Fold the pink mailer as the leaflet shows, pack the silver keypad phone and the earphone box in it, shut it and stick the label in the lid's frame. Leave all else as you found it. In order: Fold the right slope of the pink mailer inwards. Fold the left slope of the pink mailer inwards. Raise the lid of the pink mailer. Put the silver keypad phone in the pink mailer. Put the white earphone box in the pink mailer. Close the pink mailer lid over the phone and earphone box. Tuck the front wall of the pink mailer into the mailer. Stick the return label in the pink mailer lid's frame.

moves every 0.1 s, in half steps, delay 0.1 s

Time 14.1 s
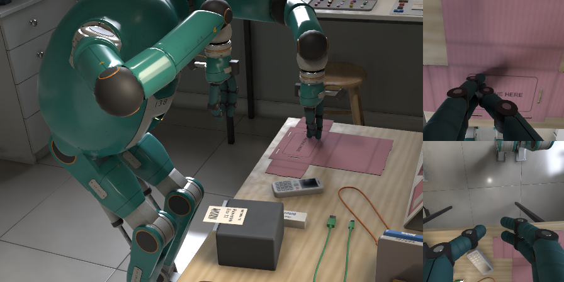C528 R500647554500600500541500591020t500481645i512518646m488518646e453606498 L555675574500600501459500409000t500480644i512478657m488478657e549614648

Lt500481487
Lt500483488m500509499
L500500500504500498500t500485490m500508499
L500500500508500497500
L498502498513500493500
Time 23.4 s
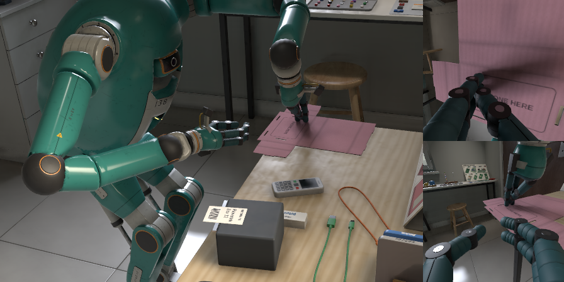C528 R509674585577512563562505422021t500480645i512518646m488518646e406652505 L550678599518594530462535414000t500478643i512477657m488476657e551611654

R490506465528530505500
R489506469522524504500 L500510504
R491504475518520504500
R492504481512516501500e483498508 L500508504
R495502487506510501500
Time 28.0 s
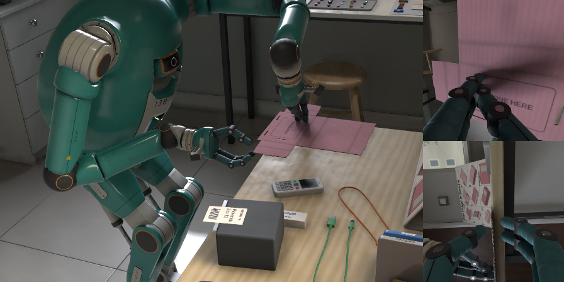C528 R514683572590500457500600500021t500480645i512518646m488518646e393690569 L550678599518594530462534414000t500478643i512477657m488476657e551611655

R517500496
R515500496
R513498495
R511500495
R509500495500502500500
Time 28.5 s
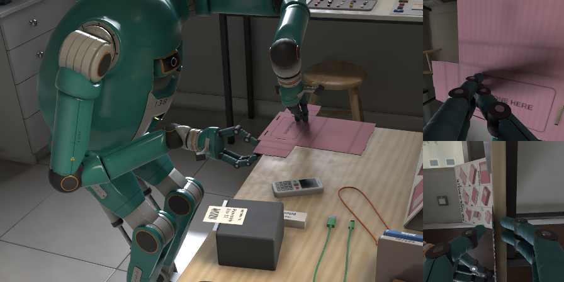C528 R518682571590500457500600500021t500480645i512518646m488518646e396691569 L550678599518594530462534414000t500478643i512477657m488476657e551611655

R506500497
hold
hold
hold
R500500498502498498500t500504500i500495500m500496500
R498500498
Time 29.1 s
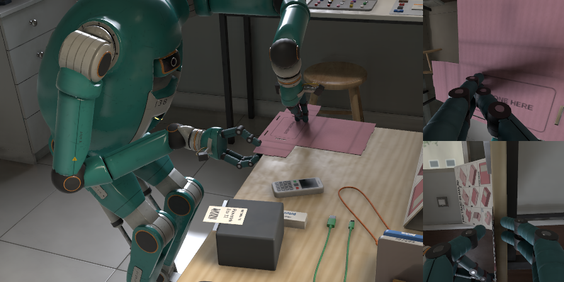C528 R519682571590500456500600500021t500480645i512518646m488518646e397692569 L550678599518594530462534414000t500478643i512477657m488476657e551611655

Rt500504500m500495500
Rt500504500i500495500m500495500
R500500500t500504500i500495500m500495500
Rt500504500i500495500m500495500
Rt500504500i500495500m500495500
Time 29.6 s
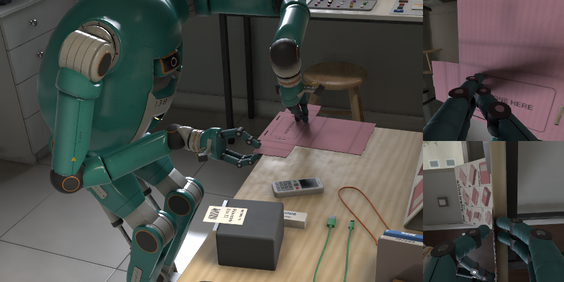C528 R519682570590500457501600501007t500487645i512511647m488511647e397691568 L550678599518594530462534414000t500478643i512477657m488476657e551611655

Rt500504500i500495500m500495500
Rt500504500i500495500m500495500
R500498500496500504500t500500501i500499500m500498500
R500494502491502505500t500504498i500497498m500497498
R500492502487502507500t500508496i500495497m500495497
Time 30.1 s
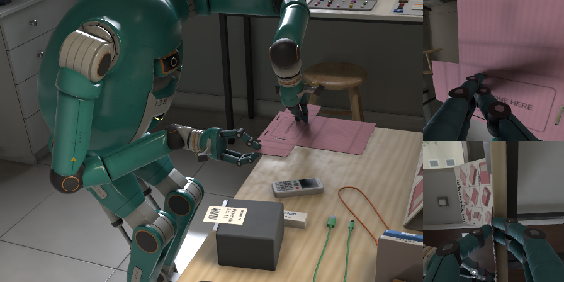C528 R518682570590500457499600498000t500490646i512507647m488507647e397692569 L550678599518594530462535414000t500478643i512477657m488476657e551611655

R500490502485500508500t500511494i500492496m500493496e505502490
R500490500481500510500
R502488500477500512500t500509496m500492497
R502486502475500511500
R502486502472500513500
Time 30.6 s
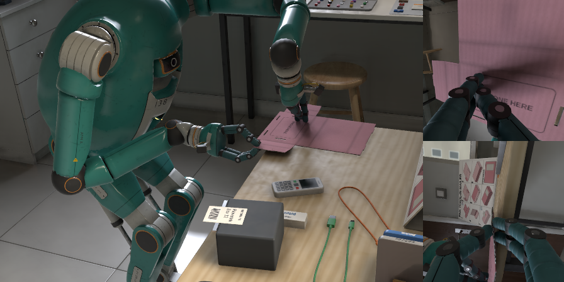C528 R518679571590501456491598483000t500492645i512506646m488507646e398692567 L550678599518594530462535414000t500478643i512477657m488476657e551611654

R504486504472500515500
R504486504472500513500
R503486506472500513500
R503488506470500513500
R505488509470500513500
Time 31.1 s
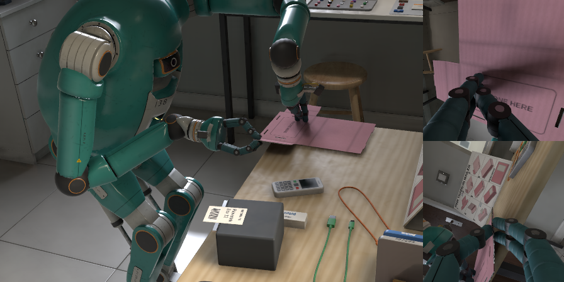C528 R519675572590501456477586455000t500492645i512506646m488507646e401693566 L550678599518594530462535414000t500478643i512477657m488476657e551611654

R505488511472500513500
R505490509477500512500
R503492506481500510500
R502496504489500505500
R502500502496500502500
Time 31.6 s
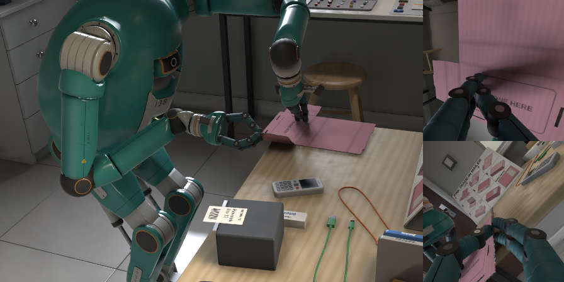C528 R520672574590500456469571437000t500492645i512506646m488507646e404693567 L550678599518594530462535414000t500478643i512477657m488476657e551611655

R502500500
hold
hold
R502498502494500503500
R502498504485500506500
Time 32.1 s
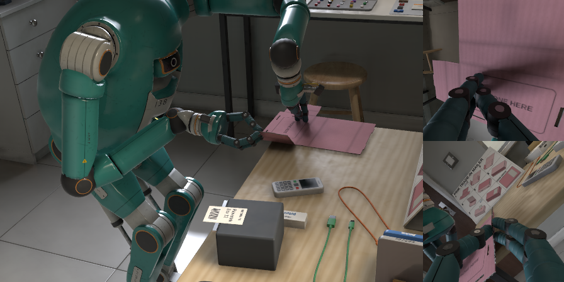C528 R520672574590500456469570436000t500492645i512506646m488507646e404693566 L550678599518594530462535414000t500478643i512477657m488476657e551611655

R503494508479500510500e513502491
R505492511474500513500
R507492513470500515500
R507492513468500517500
R507492513468498517500
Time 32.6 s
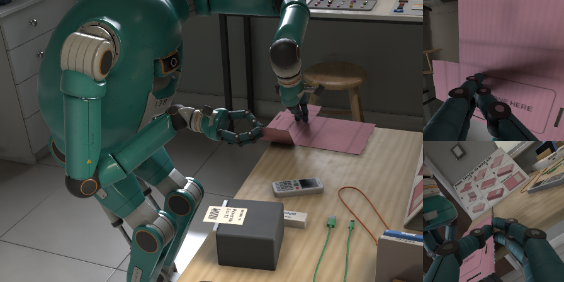C528 R521671576590500456462552423000t500492645i512506646m488507646e407694566 L550678599518594530462535414000t500478643i512477657m488476657e551611655

R507494513468498515500
R506494515468500515500
R508496515468500515500
R509498513470500515500
R509498513472500513500
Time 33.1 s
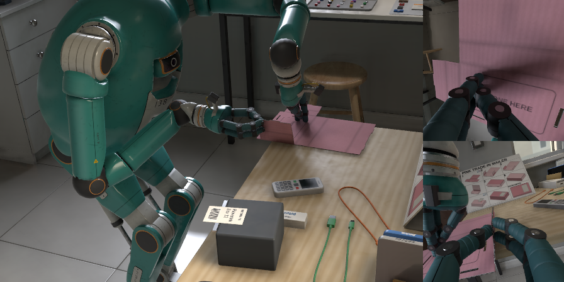C528 R523669580590500456457519412000t500492645i512506646m488507646e412695566 L550678599518594530462535414000t500478643i512477657m488476657e551611655

R507498513474500513500
R505498509479500512500
R505498507479500510500e515500494
R505500507477500512500
R503502506472500513500
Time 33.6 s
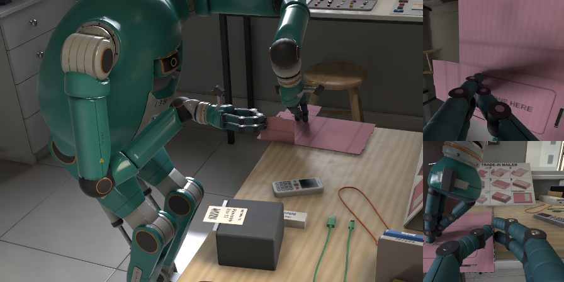C528 R524668583590500456456490411000t500492645i512506646m488506646e417695566 L550678599518594530462535414000t500478643i512477657m488476657e551611655

R503502506468500515500
R503502506468500517500
R501502506468500517500
R502502504468500517500
R504504504468500517500
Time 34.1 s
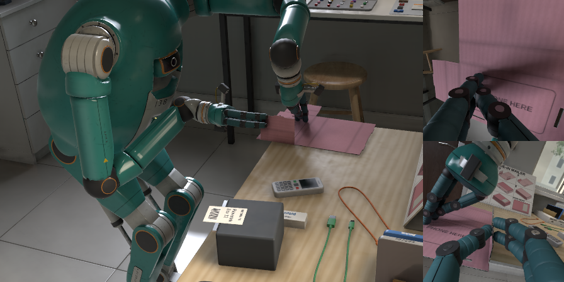C528 R525669585590500456459461417000t500491645i512506646m488505646e418695566 L550678599518594530462535414000t500478643i512477657m488475657e551611655

R503504506466500516500
R503504506466500514500e513500487
R504504502468500515500
R504504502468500517500
R504506502468500517500
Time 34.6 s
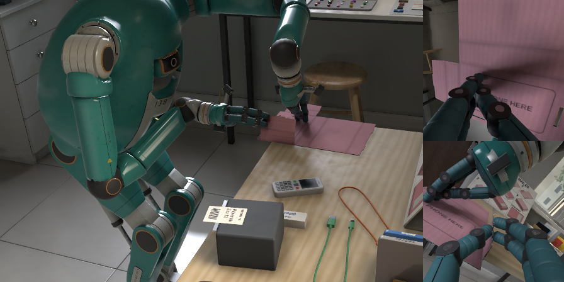C528 R526670586590499456467432434000t500491645i512507647m488505646e421695564 L550678599518594530462535414000t500478643i512477657m488475657e551612655

R502506502468500517500
R502506502468500517500
R504508502468500517500
R504508502466500516500
R502508500468500517500
